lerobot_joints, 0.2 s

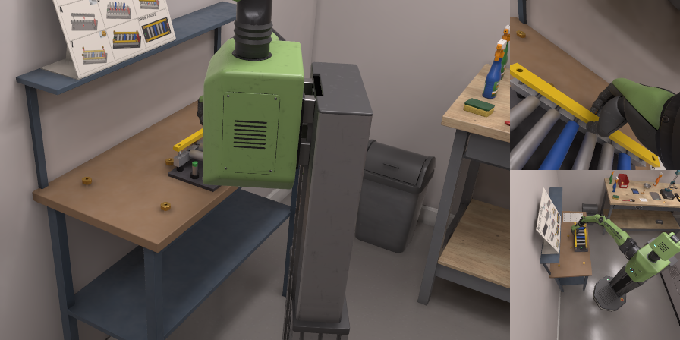R joints -53 77 40 36 100, 184 -758 96, 0 3 -100, 90 -44 -1, 16, tips 15 30 124, 21 61 126, 4 61 125, -13 60 121. Torso joints 840. Base. Camera 33 1069 964, 0 -87 -49, -100 -3 5
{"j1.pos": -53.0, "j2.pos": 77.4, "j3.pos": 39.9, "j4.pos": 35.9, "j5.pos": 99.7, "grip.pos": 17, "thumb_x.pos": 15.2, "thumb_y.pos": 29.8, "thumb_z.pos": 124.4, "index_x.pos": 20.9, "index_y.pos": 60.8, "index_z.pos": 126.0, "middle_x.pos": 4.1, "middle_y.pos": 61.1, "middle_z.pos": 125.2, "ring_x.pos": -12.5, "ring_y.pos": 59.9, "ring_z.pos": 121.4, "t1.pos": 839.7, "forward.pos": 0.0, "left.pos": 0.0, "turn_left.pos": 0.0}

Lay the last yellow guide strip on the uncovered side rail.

{"j1.pos": -51.9, "j2.pos": 76.5, "j3.pos": 39.7, "j4.pos": 35.7, "j5.pos": 98.5, "grip.pos": 1, "thumb_x.pos": 14.6, "thumb_y.pos": 39.6, "thumb_z.pos": 121.4, "index_x.pos": 20.6, "index_y.pos": 54.9, "index_z.pos": 124.4, "middle_x.pos": 4.3, "middle_y.pos": 59.1, "middle_z.pos": 124.2, "ring_x.pos": -12.3, "ring_y.pos": 57.6, "ring_z.pos": 120.7, "t1.pos": 839.7, "forward.pos": 0.1, "left.pos": 0.0, "turn_left.pos": 0.0}
